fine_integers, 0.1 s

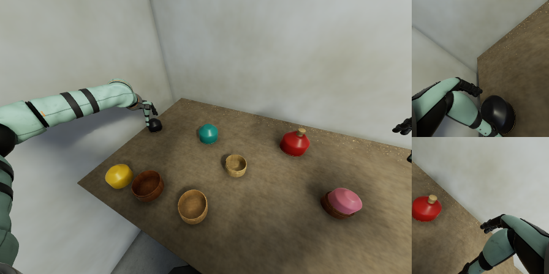R 477 -354 201, 0 1 -100, 93 -38 0, 81, tips 13 -10 103, 18 89 104, 3 89 105. L 644 388 61, 0 0 -100, -99 -12 0, 79, tips 13 8 104, 20 -83 106, 5 -86 106. Base. Head 12 32. Camera 192 19 435, 69 18 -70, 20 -98 -4
47743,-35426,20053,-26021,-17522,-60,8060,1263,-1029,10332,1783,8899,10427,339,8949,10526,64400,38839,6073,-23461,20885,6,7930,1293,750,10393,1987,-8299,10621,493,-8581,10559,0,0,0,2105,5629

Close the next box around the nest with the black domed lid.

47759,-35404,20053,-26014,-17518,-50,8060,1259,-1023,10334,1784,8896,10429,337,8945,10527,64548,38747,4101,-23460,20885,-18,7529,1286,526,10433,1987,-8499,10521,493,-8681,10559,1,5,4,2120,5639
